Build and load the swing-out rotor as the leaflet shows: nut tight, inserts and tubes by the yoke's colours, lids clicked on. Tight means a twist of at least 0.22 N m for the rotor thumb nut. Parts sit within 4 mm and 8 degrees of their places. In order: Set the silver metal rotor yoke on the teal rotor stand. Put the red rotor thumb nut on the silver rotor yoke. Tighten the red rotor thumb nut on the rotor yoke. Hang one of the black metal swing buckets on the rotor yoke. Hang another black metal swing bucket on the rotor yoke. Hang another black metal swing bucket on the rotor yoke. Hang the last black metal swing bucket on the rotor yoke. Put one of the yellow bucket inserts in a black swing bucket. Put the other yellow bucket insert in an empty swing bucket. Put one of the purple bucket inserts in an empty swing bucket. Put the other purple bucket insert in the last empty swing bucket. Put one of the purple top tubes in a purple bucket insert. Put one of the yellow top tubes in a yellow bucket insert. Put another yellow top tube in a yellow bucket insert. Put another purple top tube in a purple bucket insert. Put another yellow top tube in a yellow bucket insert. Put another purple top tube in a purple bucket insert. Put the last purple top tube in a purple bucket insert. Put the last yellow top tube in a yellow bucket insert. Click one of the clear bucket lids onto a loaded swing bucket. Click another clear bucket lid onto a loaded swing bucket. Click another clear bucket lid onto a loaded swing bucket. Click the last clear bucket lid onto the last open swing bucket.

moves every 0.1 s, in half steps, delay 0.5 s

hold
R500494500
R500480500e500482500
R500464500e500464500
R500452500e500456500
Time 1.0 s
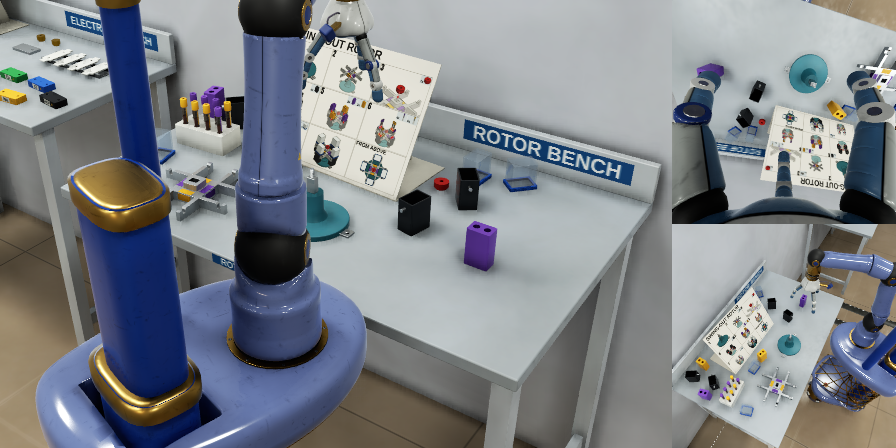C532 R503645604500600499438501579142t500418647i571541647m429541647e478588527

R500452500e500458500
R500454500e500458500
R500460500e500458500
R500472500e500460498
hold
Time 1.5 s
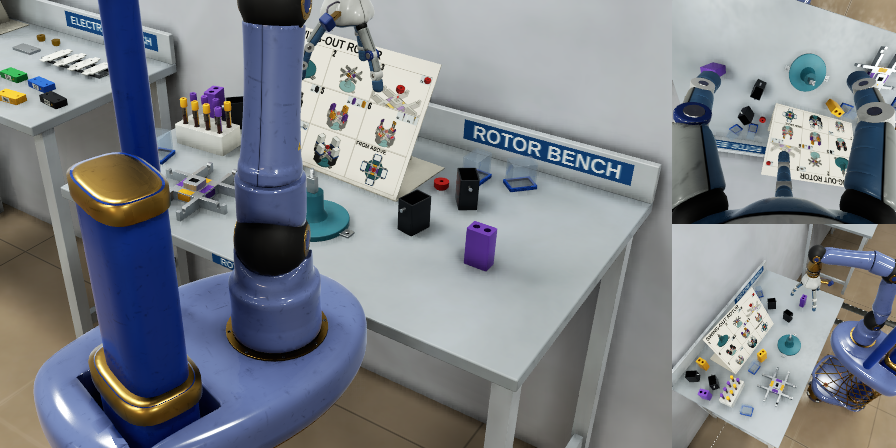C532 R503638604500600499438501579142t500418647i571541647m429541647e478582527

hold
hold
hold
hold
B501502505
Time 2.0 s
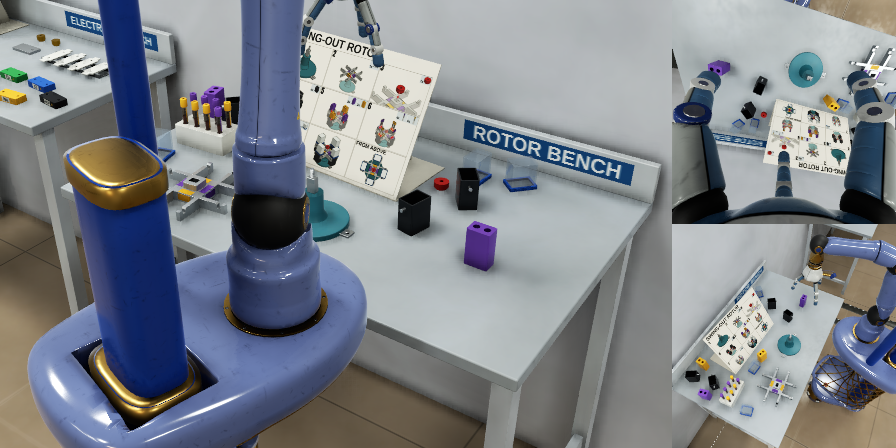C532 R503629604500600499438501579142t500418647i571541647m429541647e478573527

B503505519
B506510536
B508514551
B509517560
B509518562
B509516556
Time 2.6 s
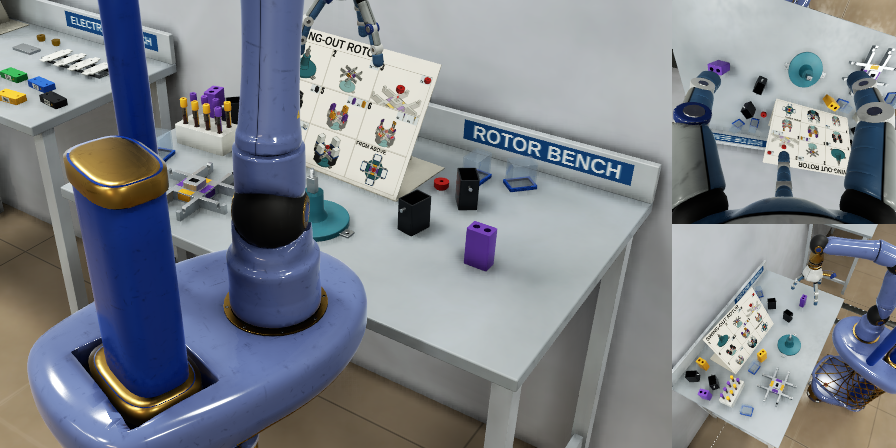C532 R502629605500600499437501578142t500418647i571541647m429541647e477572529

B507513546
B505509532
B503504514
hold
hold
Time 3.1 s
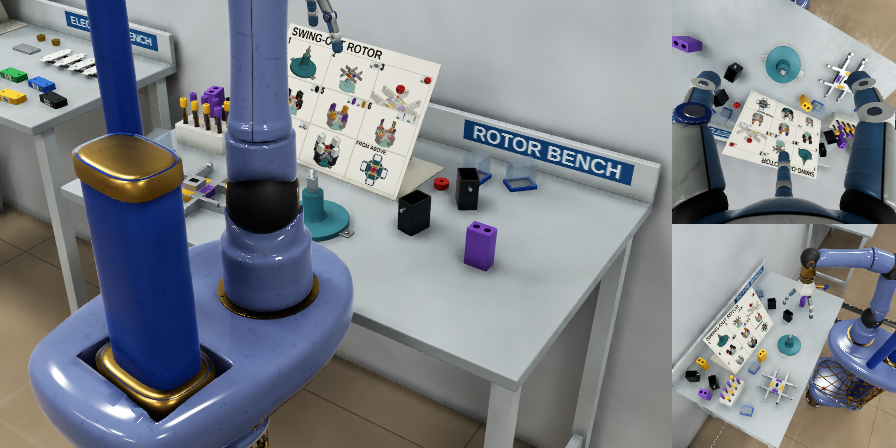C532 R478629620500600499423501564142t500418647i571541647m429541647e469572541

hold
hold
hold
R493508504t500503500i498499500m502499500
R482520510t500505500i496498500m504498500
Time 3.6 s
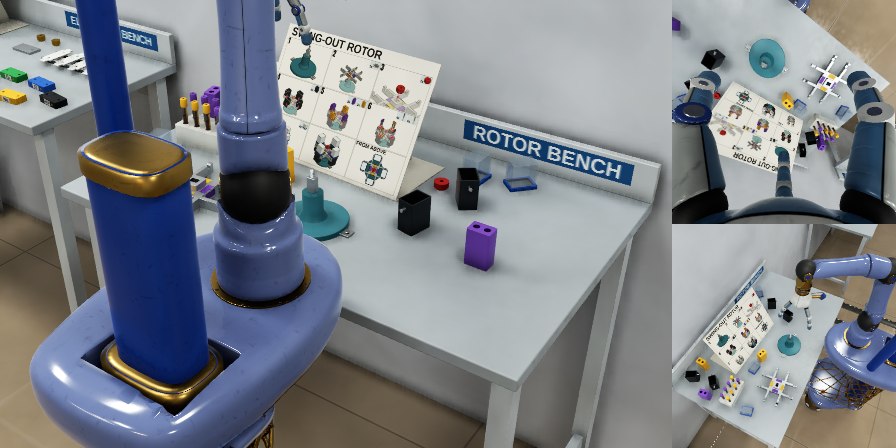C532 R469629625500600499418501557142t500418647i571541647m429541647e467572544

R466538522500498500500i496498500m504498500
R452554531t500504500i496498500m504498500
R442564536500498500500t500503500i496498500m504498500
R437570537500496502500t500503500
R435572539502496502500t500503500
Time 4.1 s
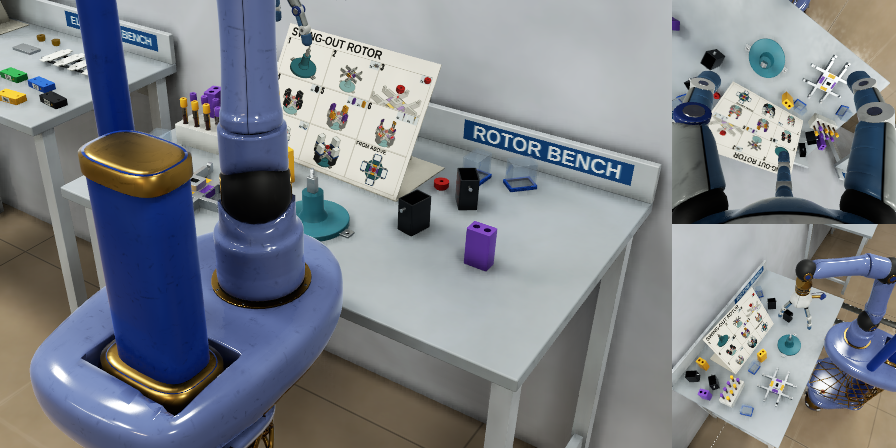C532 R468630625500600499418501558142t500419647i570540647m430541647e466572544

R435572539t500503501i495497501m505497501
R437572539502498502500t500499500i500500499m500500499
R435572539500496502500t500502501i496498501m504498501
R435572539t500508501i491494502m510494502
R435572541502496502500t500500499i502501499m498501499
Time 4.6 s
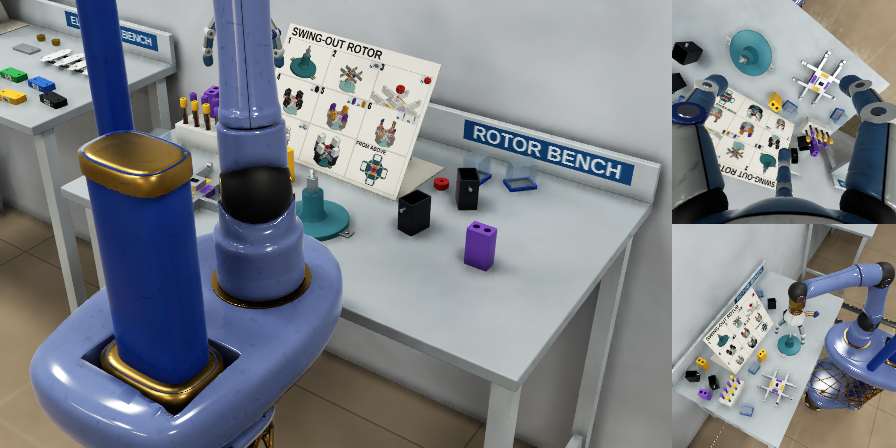C532 R455645633500600499417501556131t500426647i563537647m437537647e463575553

R437572539i504502499m496502499
R440576536502498502500
R446584533502496502500
R451588529
R462592523502496502500e466546540
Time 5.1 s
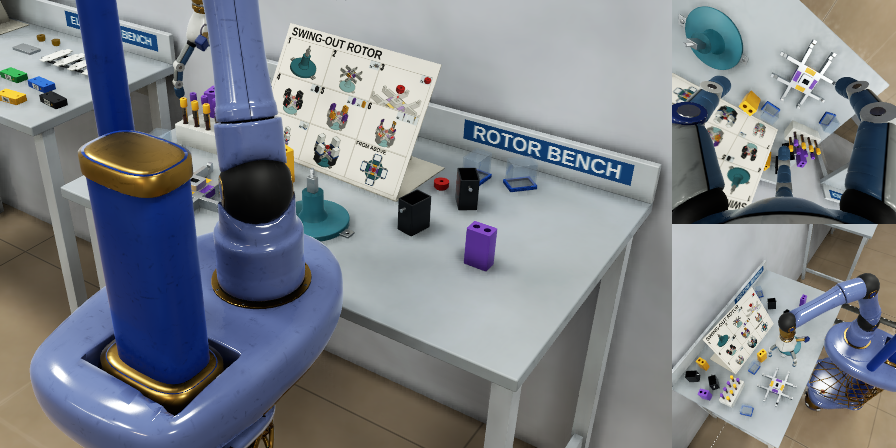C532 R435667645500600498415501553116t500432648i557533648m444533648e454584572

R473592518
R484584512
R495568505502498502500
R500546502
R500526500
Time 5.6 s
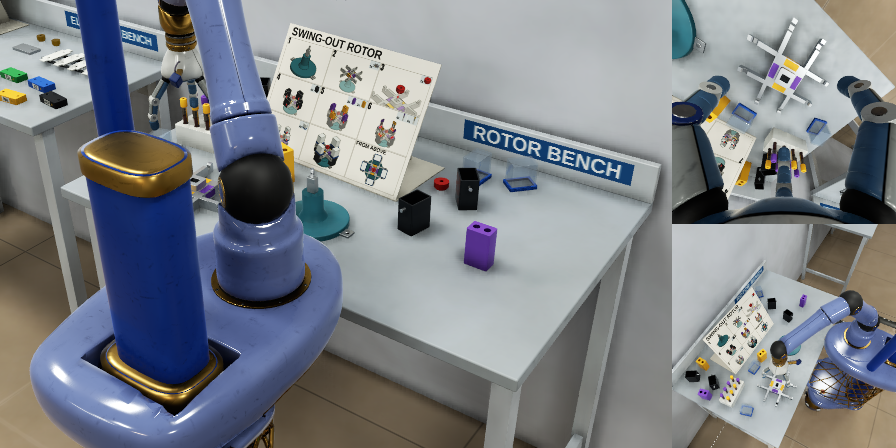C532 R420690654500600499414501550128t500427646i562536647m438536647e445597586

R500514500
hold
hold
hold
hold
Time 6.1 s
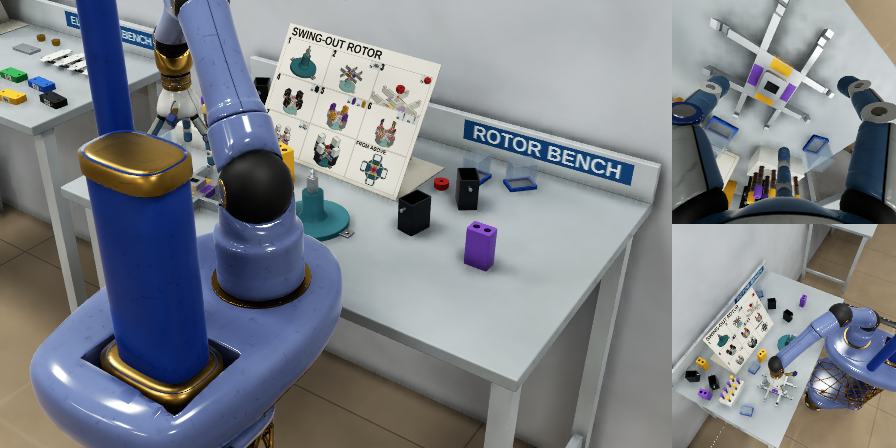C532 R417708656500600500413500549128t500427646i562536647m438536647e443604591

R502512500
R504528499
R506548501
R506562501
R504562499
R502550500
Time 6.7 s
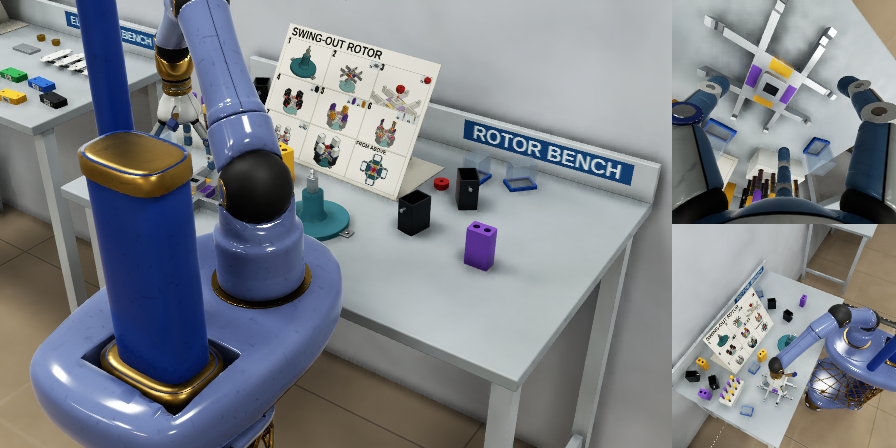C532 R417710657499600500413500549128t500427646i562536647m438536647e442605592

R500534500
R500520500502500500500
hold
hold
hold
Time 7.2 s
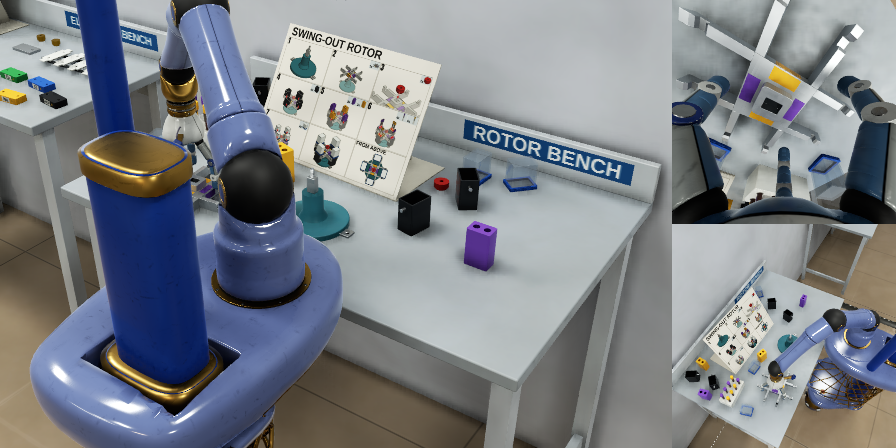C532 R419724656500600500413500549128t500427646i562536647m438536647e441612597

R500500500
Rt500505500i498499499m502499499
Rt500507500i497498499m503498499
Ri496498500m504498500
Ri495497500m505497500
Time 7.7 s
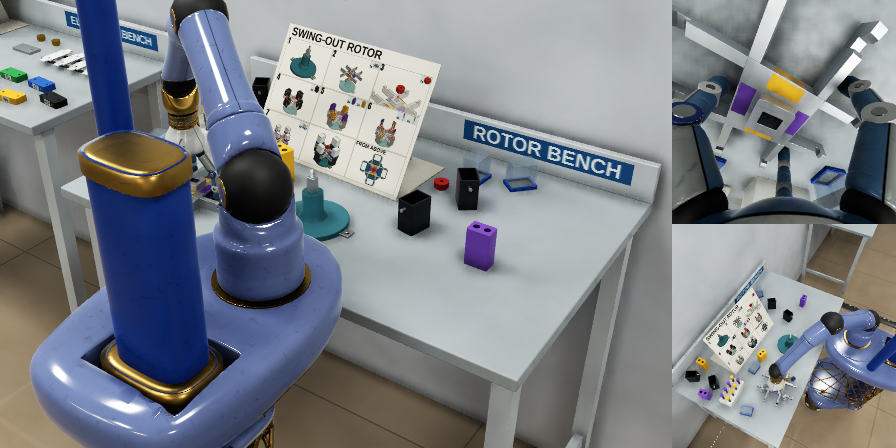C532 R419728656500600500413500549128t500427646i562536647m438536647e441613597

Ri495497500m505497500
Rt500501500i495497500m505497500
Rt500502500i495497500m505497500
Rt500503500i495497500m505497500
Rt500504500i495497500m505497500
Rt500504500i495497500m505497500
Rt500499500i495497500m501499500
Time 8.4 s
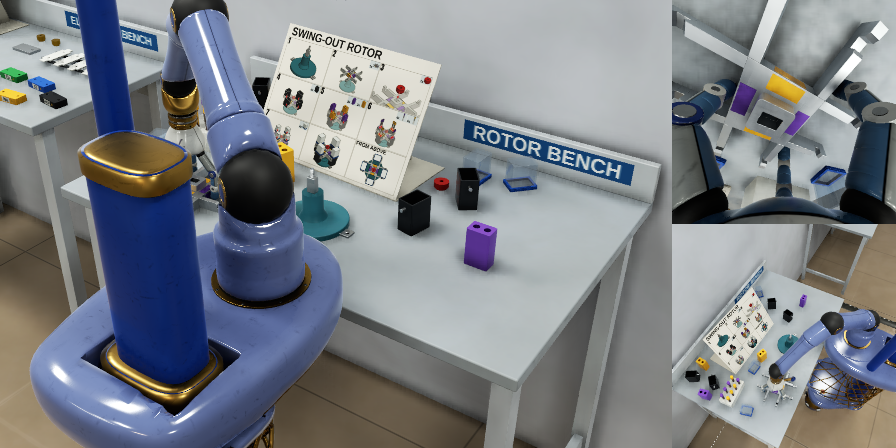C532 R419728656500600500413500549113t500434646i556532646m445532646e441613597

Ri495497500
Ri495497500
Rt500504500i499499500m501499500
Rt500514501i488492500m513492500
Rt500523500i476485497m525485497
Rt500529498i467480493m532480494
Ri468480492m527481493
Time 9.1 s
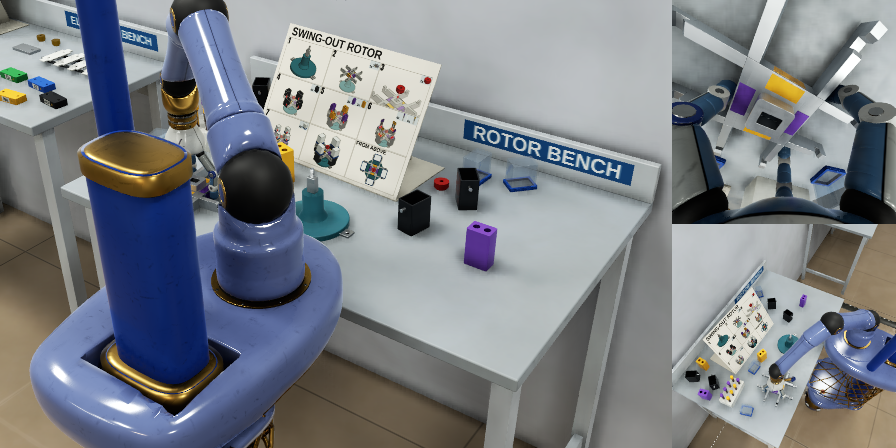C532 R418728656500600500413500549103t500436646i548529646m450529646e441613597

hold
Rm526482494
Ri469479493m526481494
hold
R500498500
R500488500
R502474500
R511452493i471479493
R526434486500502500500
R544424476500504498500
R558426468498506498500
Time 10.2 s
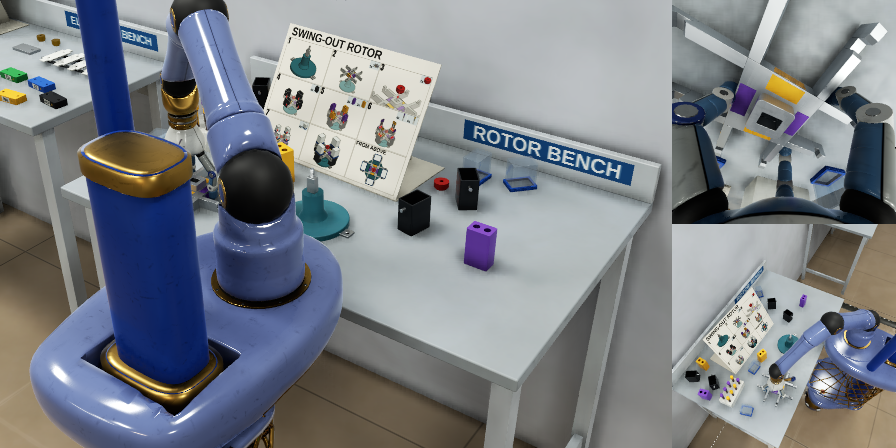C532 R419728656500600500413500549095t500439647i545528647m456527647e441613597

R566432465498506498500i472478493
R569438462500506498500
R569440462500506498500
R568442464498506498500
R557450471498504498500i472477493m526481494
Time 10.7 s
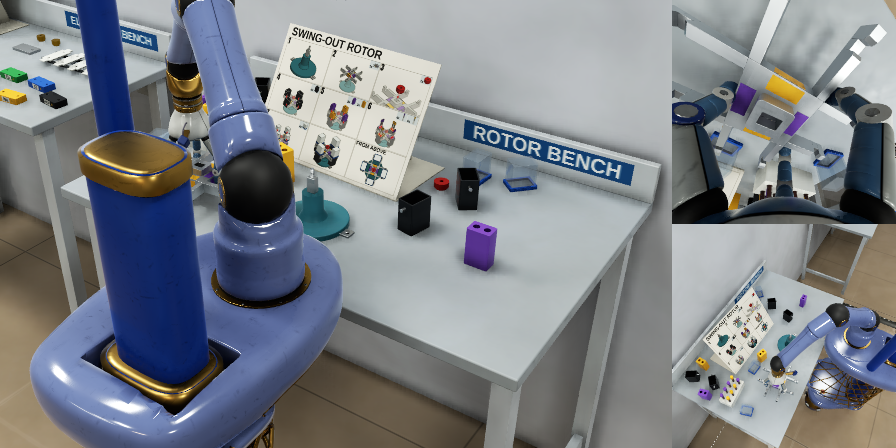C532 R424716654500600501413499550095t500439647i545528647m456527647e445603592

R546462475498504498500
R531472483
R518482490
R509490496
Re493500497
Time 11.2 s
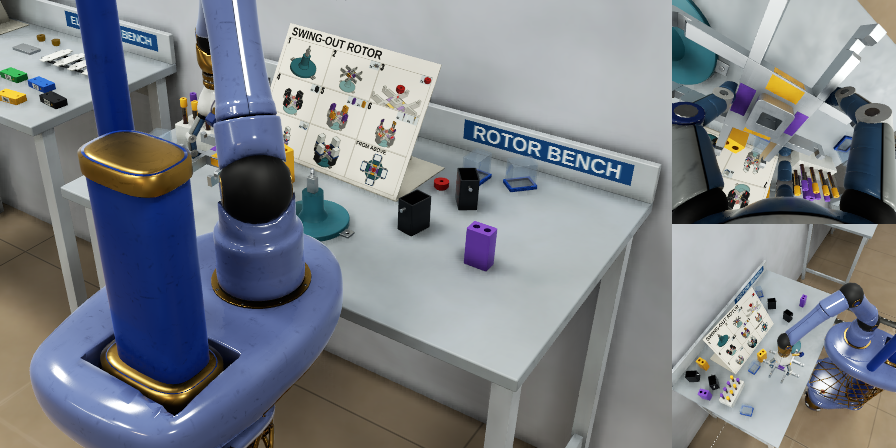C532 R444698643500600501417499555095t500439646i545528647m456527647e457586577

hold
Rm525480494
R500494498
Ri473476493
hold
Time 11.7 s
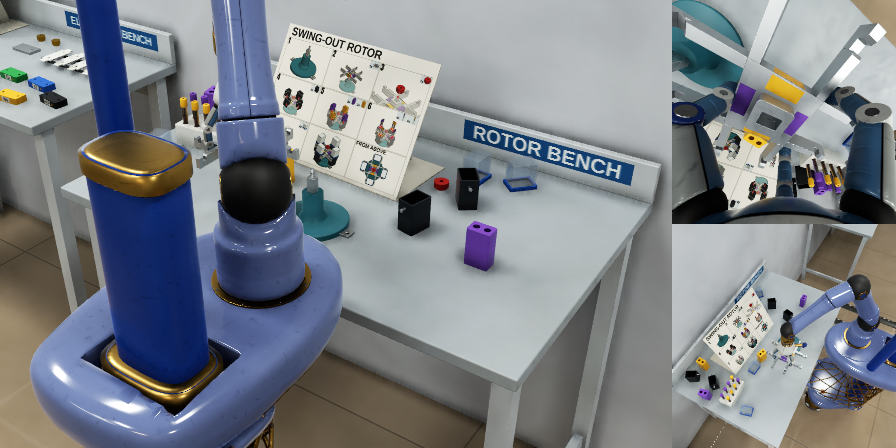C532 R449694640500600501418500557095t500438646i545528647m456527647e460584573

hold
R511496495
R526496490t501529498m524481494
R549494481
R572494474500498500500
R585496468
R591496467
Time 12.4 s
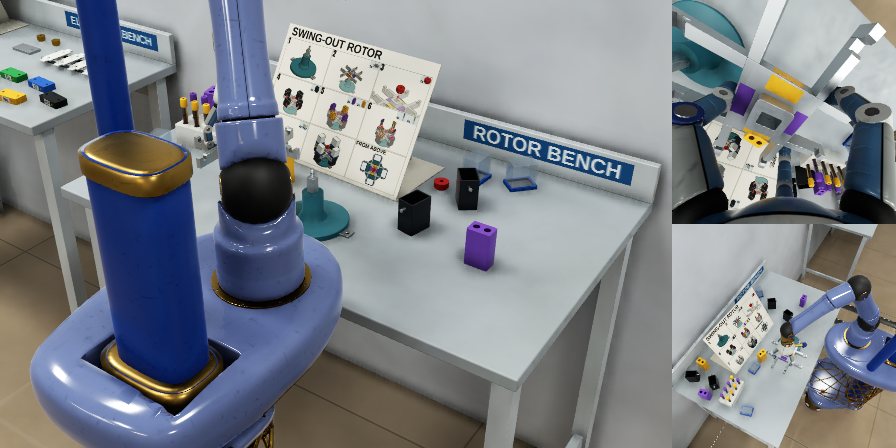C532 R449694640500600500417500556095t500438646i545527647m456527647e459584573

R591496467498498498500i473476492m523481494
R583500469
R559512479500498498500
R532522489
R513526495t501529498m522481495
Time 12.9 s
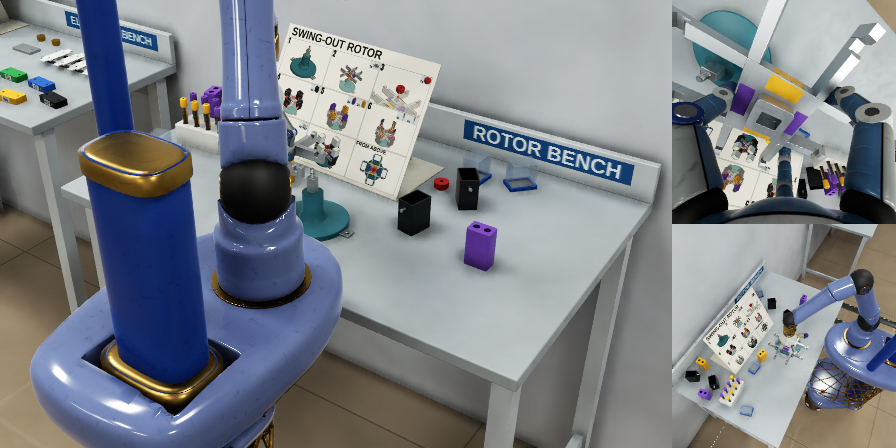C532 R467694633499600501417499556095t500438646i545527647m456527647e467581568

R505526497
R502520498
R500512500
hold
hold
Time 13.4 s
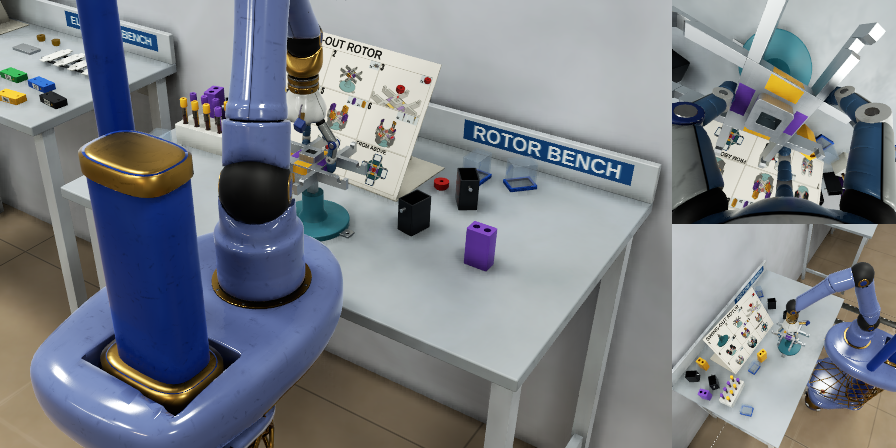C532 R483698628499600501416499554095t500438646i545527647m456527647e472581568

Rt501529498m521481495
hold
hold
hold
hold
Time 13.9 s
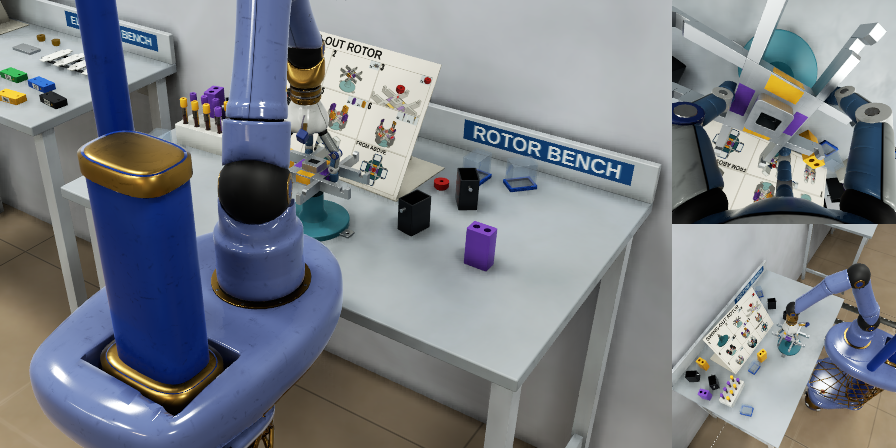C532 R483702627500600500416500554095t500438646i545527646m456526647e472582570

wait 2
R500500500t501529498i474476493m520481496
R498494498
R496496499
R494498499
R496502499
R500504498
R502502498
Rt501529497i475475492m519482495
hold
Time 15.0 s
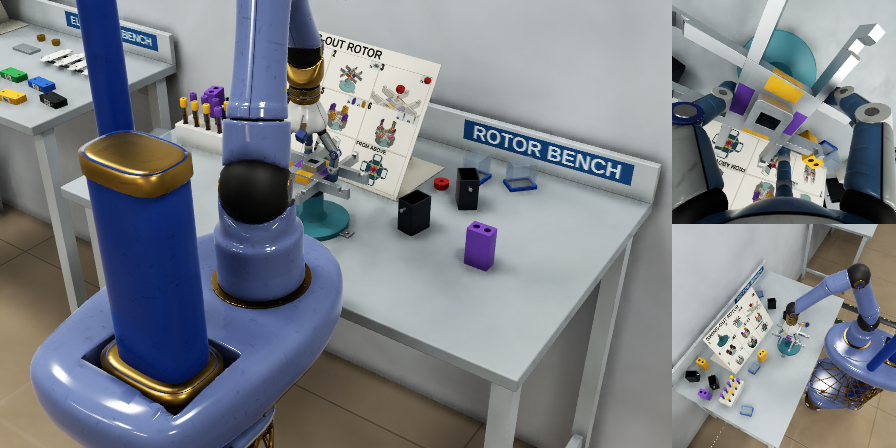C532 R483701627500600500416500554095t500438646i545527647m455526647e472582570

hold
R502506498
R502518498
R502524498
R502528498500500500500t501522500i479484496m515488498
R502522498t500507501i493493500m505495500
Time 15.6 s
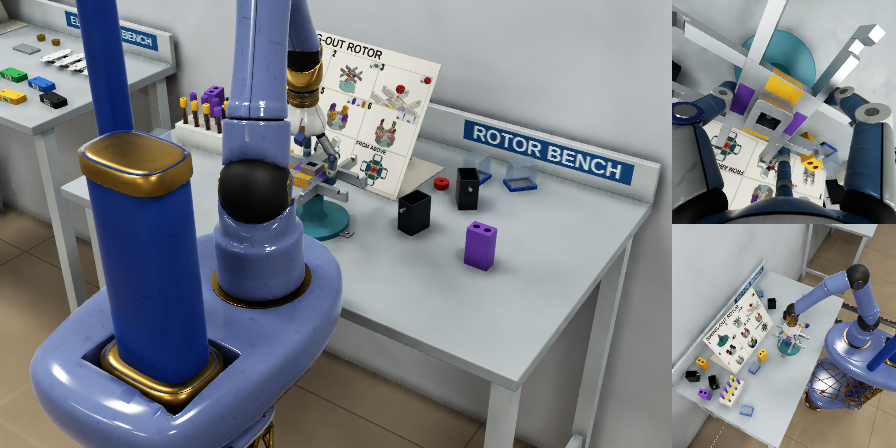C532 R482703627500600500416499554095t500438646i545527646m455526647e472582570

R502512498t500499500i501500500m499500500
R500504498t500498500m499500500
Rt500498500i502500500m499500500
Rt500498500i502500500m499500500
Rt500496500i507502500m494503500
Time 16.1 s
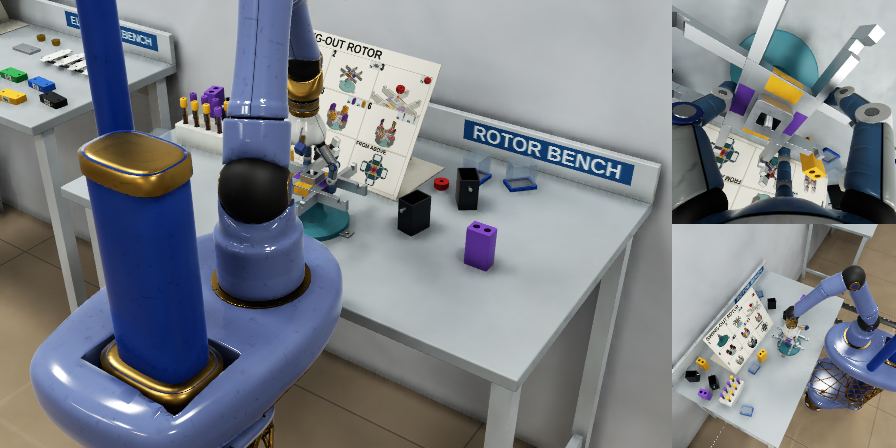C532 R482710627499600500416499554095t500438646i544528647m455527647e473585575

Rt500493500i514505500m487507500
Rt500495500i516506499m486507499
Rt500499500i509504499m493504499
Rt500502501i502501500m499501500
Rt500502500i498499500m501499500
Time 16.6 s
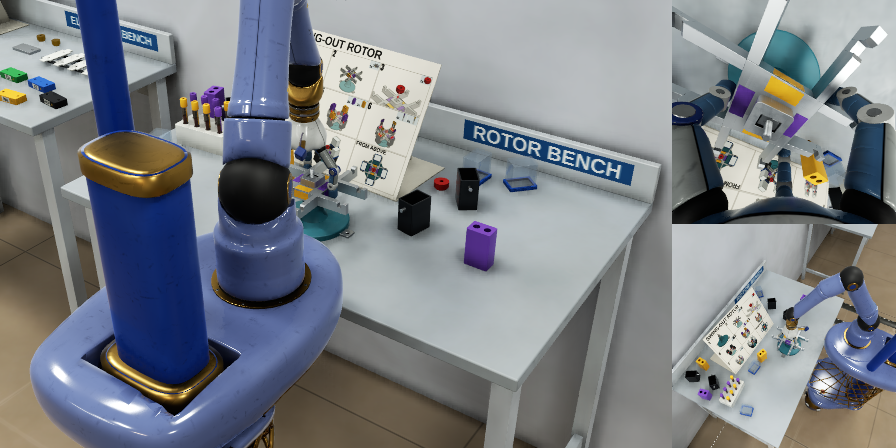C532 R482710627500600500416499554102t500434646i547530647m452528647e473585575

R500496500
R500484500
R500466500
R500442498e488478466
R510428500t500503500i496498500m504498500
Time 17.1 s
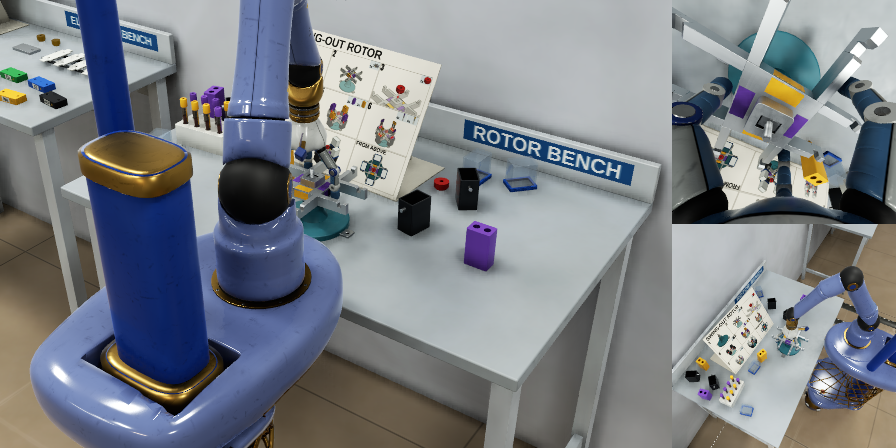C532 R482711627500600500416500554123t500431647i561535646m440535647e473585575

R536434506t500509500i491495500m509495500
R565450514498502500500t500511500i488493500m511494500
R586480517t500509500i489493500m511494500
R599502519500500500500t500506500i489493500m511494500
R601512518502496500500t500505500i489494500m511494500
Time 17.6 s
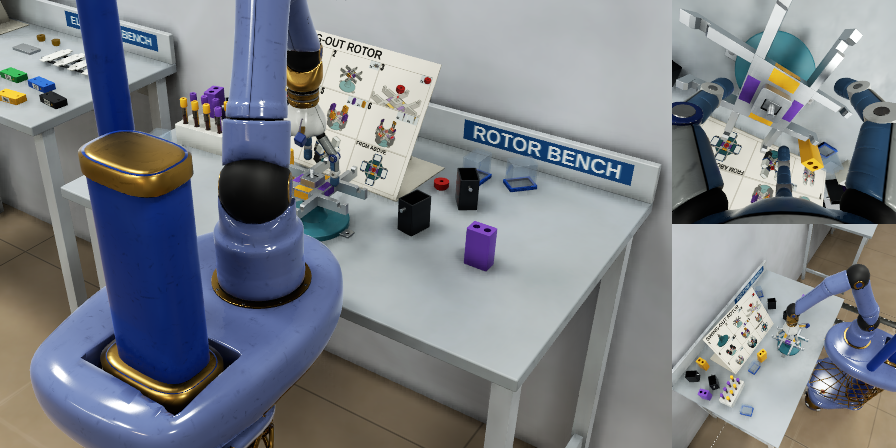C532 R483699627500600501416499554119t500432646i559534646m441534646e471581568

R600516516502492502500t500505500i489494500m511494500
R600516514502488502500t500507500i489494500m510494500
R602516516504484501500t500509500i490494500m510494500
R602516514505482503500t500511500i496498500m504497500
R602518514505480503500t500512500i496498500m504497500
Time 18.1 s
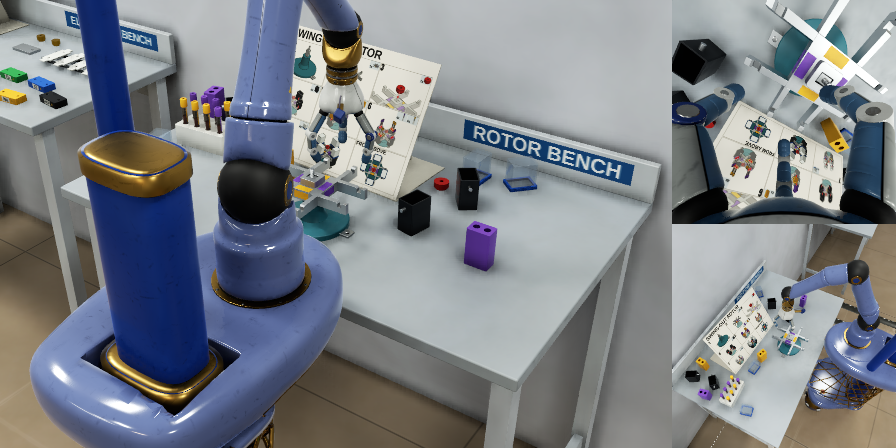C532 R506694631499600500416499554086t500445646i542524646m458525646e480583571

R600518516507480503500t500512500m503498500
R597520521507480505500t500502500i494497499m506497499
R593524532507480505500t500500501i500500501m501500500
R580530547507482503500t500501500i500500501m501500500e555576533
R549534565506486501500t500509498i493496498m508495498
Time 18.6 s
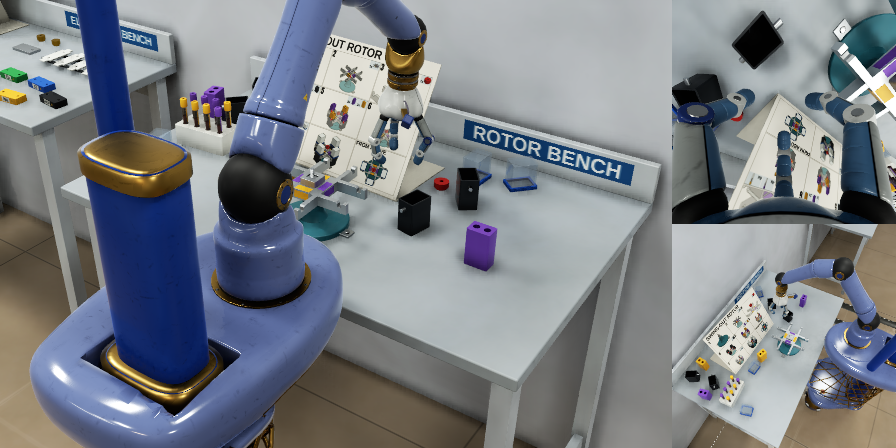C532 R531698635495600502409495542061t500457646i531518646m468518647e493590576

R521538575504490499500t500503500i500500499m500500501
R503538569t500501500i501501500
R495536552502498500500i504502501m496503501
R494528530
R497520513
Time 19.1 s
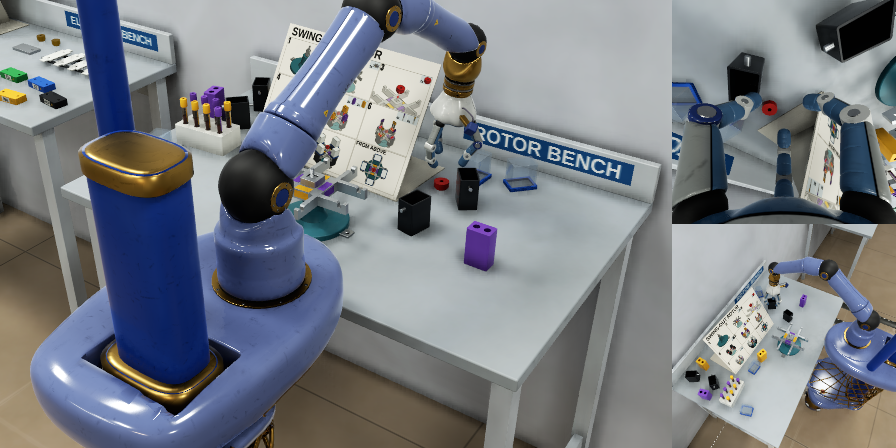C532 R556706646490599506403489523048t500466646i527516647m473515646e513612585

Rm499500500
R498502502502500500500
hold
hold
hold
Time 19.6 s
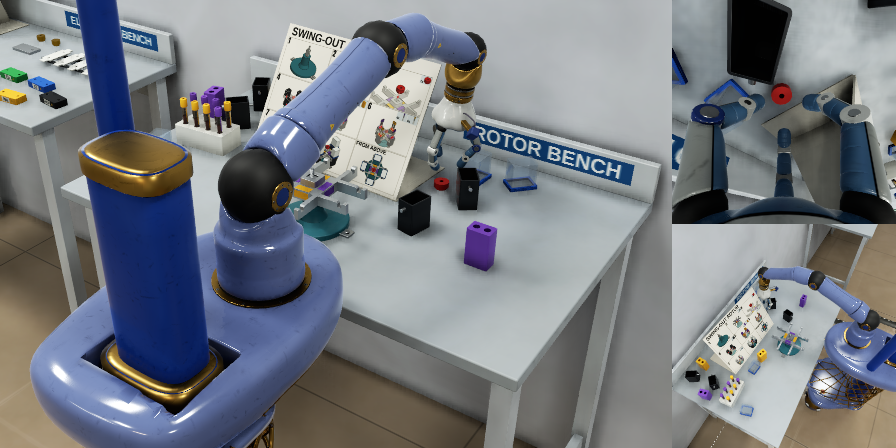C532 R556714658489599506403488520049t500467646i528516646m472516647e515626592

hold
R500510500
R498522502
R499536504
R499546506
R499544504
R498534502
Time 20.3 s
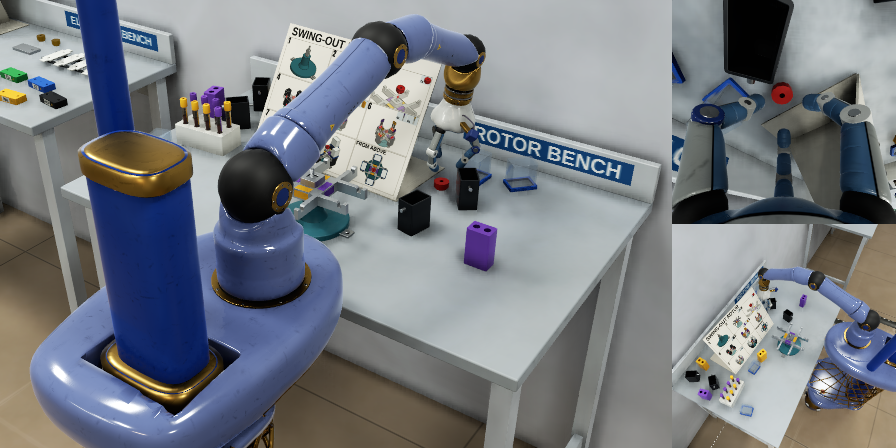C532 R556715658490599507403489520049t500467646i528516646m472516647e515627593

R500524500
R500516498
R500508498
hold
R500504500500500500500
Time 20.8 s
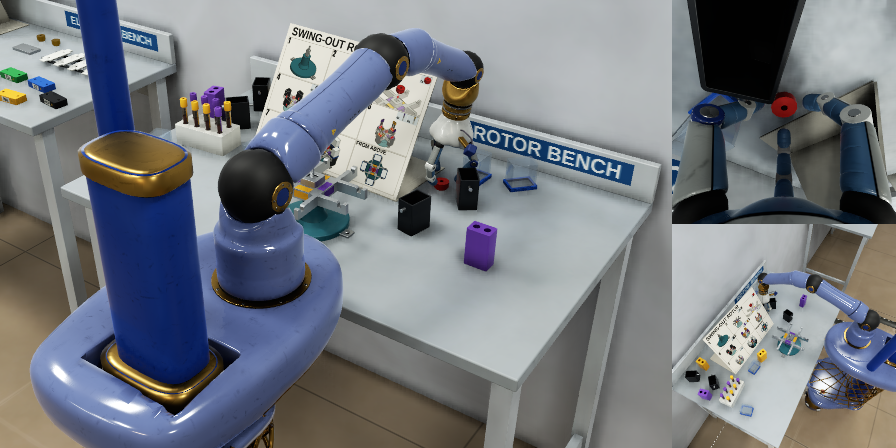C532 R556725659490599507403488520050t500467646i528516646m472516647e516634595

Rt500499501
Rt500501501i498499500m503499500
R498504500t500503501i496498500m504498500
Rt500504500m504497500
Rt500504500i496498500m504497500
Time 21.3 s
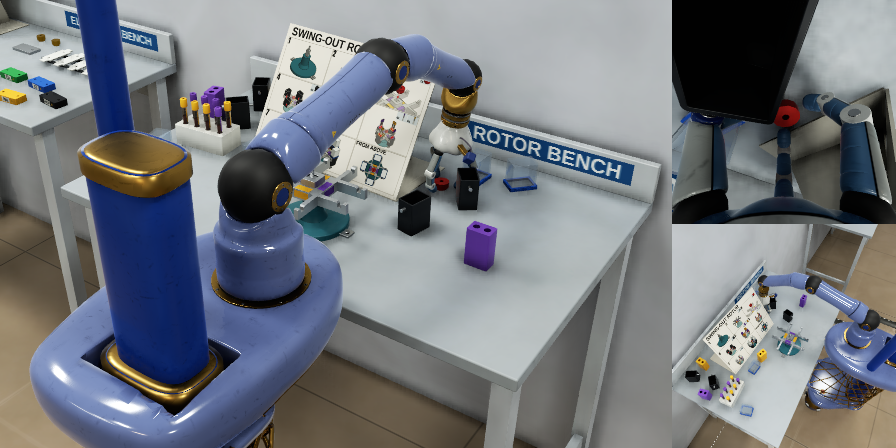C532 R556728659490599507403489520049t500468646i528516646m472516647e517635595

Rt500504500i496498500m504497500
Rt500504500i496498500m505498500
Rt500504500i496498500m505498500
Rt500504500i496498500m505498500
Rt500503501i496498500m505497500
Rt500503501i501500500m500500499
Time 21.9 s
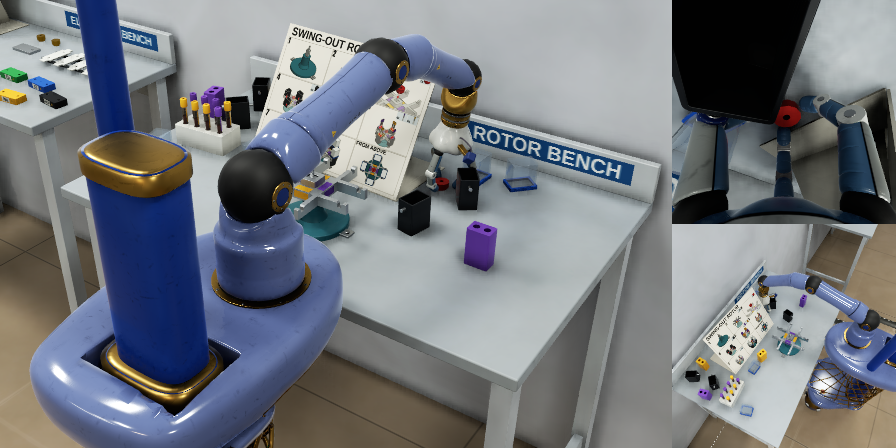C532 R556728659491599507403490520038t500472646i523514646m477513647e516635595

Rt500504501
Rt500502499i496498498m505497498
Rt500505497i489494496m511494496
Rt500508495i484491493m516491493
Rt500509496i484491493m516492493
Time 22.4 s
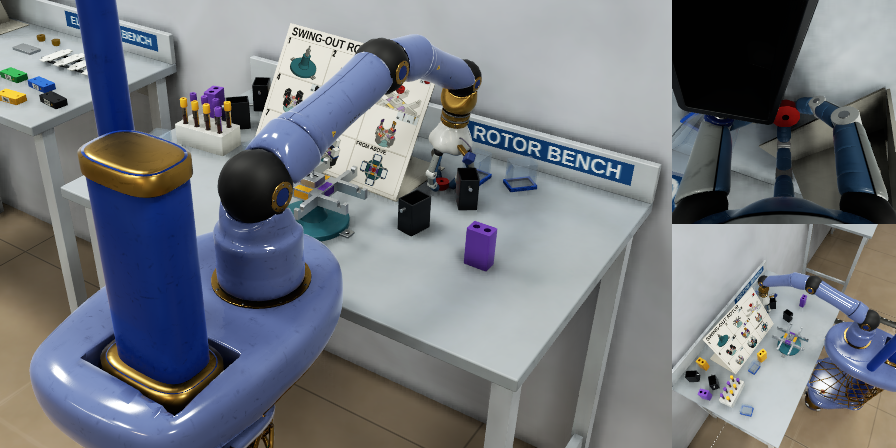C532 R556728659491599507403489520030t500477646i521512647m481511647e516635595

Ri484492493
hold
Ri485493493m515494493
hold
R500500498
R500488498
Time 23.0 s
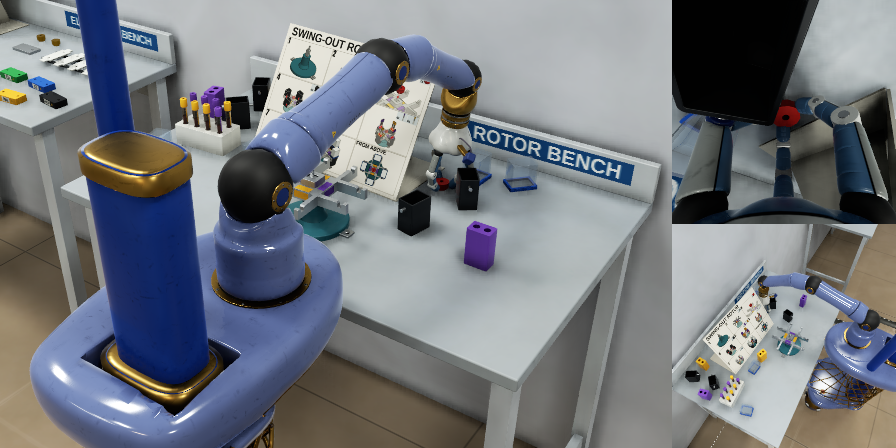C532 R556728659490599507403489520026t500479646i520511646m482509646e516635595

R500472498
R505444495500504500500
R510420488500508500500
R517406476498516502500
R525404468499522504500
R530406460499526504500m516495493
R525410457499524504500
R495418452498508502500
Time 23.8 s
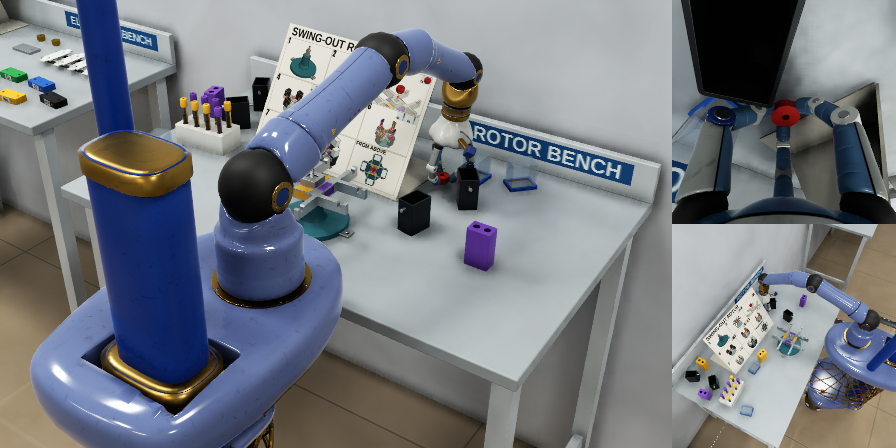C532 R556720658490599507403489522026t500479646i520511646m482509646e516627592

R460432452500486498500e459416462
R427460459499464496500
R405486470499448494500
R395506481499440494500
R392514485499438494500
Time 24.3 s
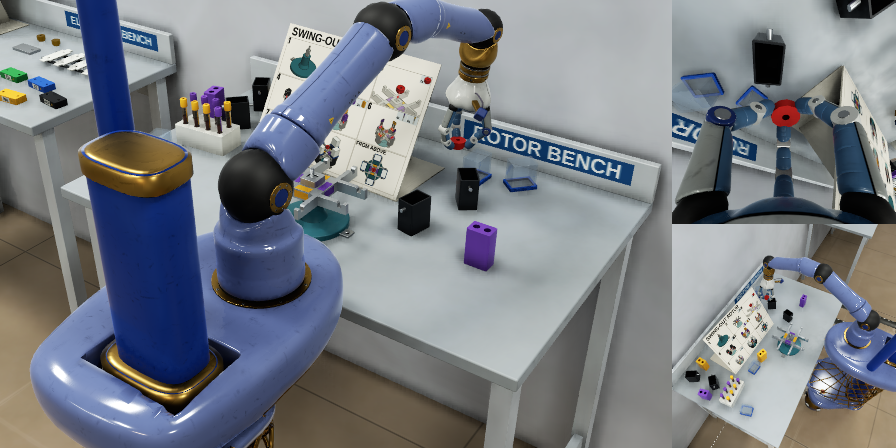C532 R562697650490599509409487540026t500479646i520511646m482510646e516615585

R395518489499440494500
R395520489499438496500
R396518486498438498500
R394516485498438498500
R396512483499440496500
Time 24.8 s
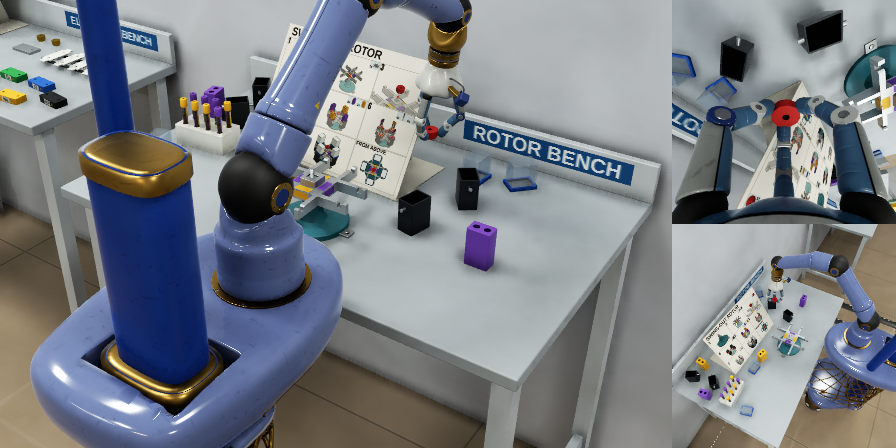C532 R540688640491599506400491501026t500480646i520511646m482510646e501593574

R397504478500440498500
R405490468498444498500
R415478460498450500500i484494493m515495494
R433486458498456500500
R455502463496464501500
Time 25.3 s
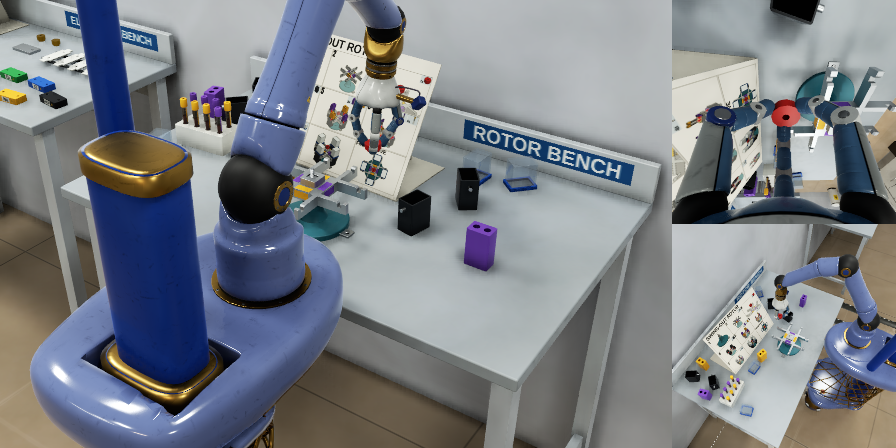C532 R511693636493600501417495445026t500480646i520511646m482510646e491586571

R477514479496474501500
R492520494498486502500
hold
R500504500
R500500500500500500500
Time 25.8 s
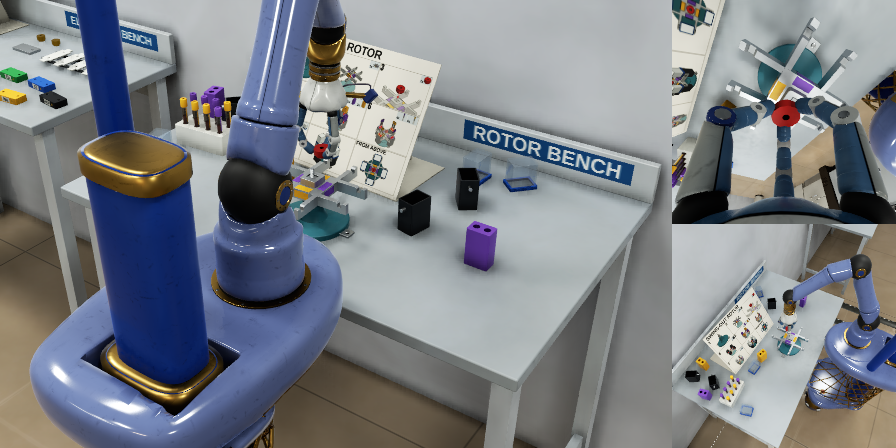C532 R488691626496600497452495412026t500480645i520512646m482510647e483580563

Ri484493493m516495493
hold
hold
R500502500498500502500
R500506502
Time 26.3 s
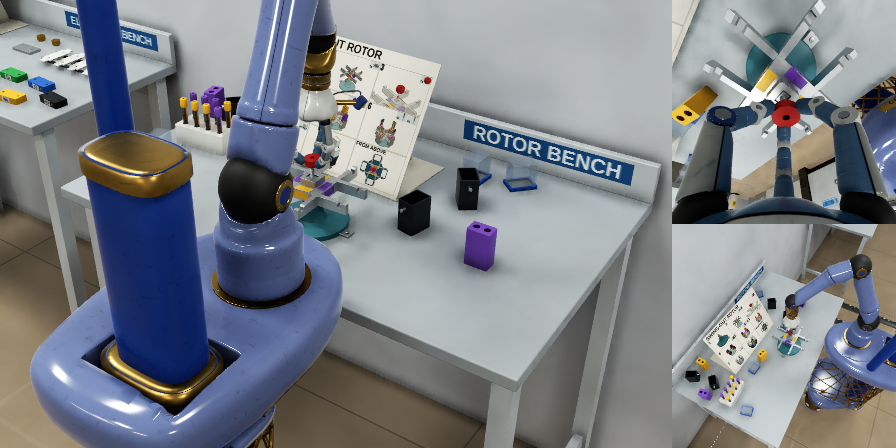C532 R486694624495600495460494408026t500480645i520512646m482510647e484581564

R501510504497500503500
R500510502497500505500e504508516
R500510502
R498508500
R500506500
R502502500
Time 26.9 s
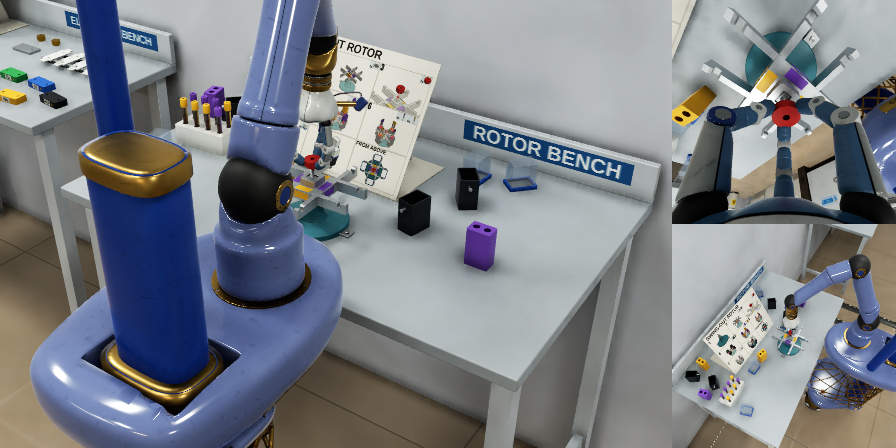C532 R486696625493600494461492408026t500480645i520512646m482510647e485582566

hold
hold
R500504500
R500510500t500507497m517496493
R500510500
